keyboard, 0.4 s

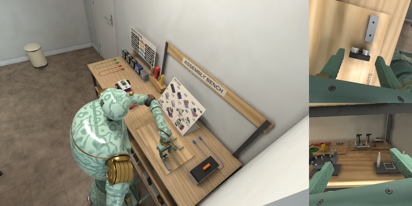R 46 1299 353, 83 7 55, 55 -19 -81, 110. L 178 1099 523, 14 97 -19, -83 0 -56, 60. Base. Camera 2033, 7 74 67, 100 -9 0

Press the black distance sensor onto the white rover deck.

L> a3 f23 w3 e1 j1
